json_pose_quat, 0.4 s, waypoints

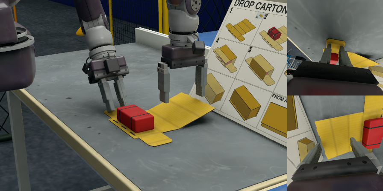R 522 -21 56, -3 0 -100, -100 -1 3, 94. L 392 83 19, 1 -50 -86, 100 1 1, 27. Base. Camera -74 -965 416, 44 84 -31, 88 -47 -3
{"right": {"position": [0.522, -0.021, 0.056], "rotation": [0.009, 0.711, -0.703, -0.008], "gripper": 0.094}, "left": {"position": [0.392, 0.083, 0.019], "rotation": [0.187, 0.680, 0.685, -0.181], "gripper": 0.027}, "base": [0.000, 0.000, 0.000]}

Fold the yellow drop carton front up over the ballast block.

{"right": {"position": [0.525, -0.021, 0.052], "rotation": [0.008, 0.712, -0.702, -0.006]}, "left": {"position": [0.392, 0.083, 0.015], "rotation": [0.181, 0.681, 0.687, -0.178], "gripper": 0.026}}
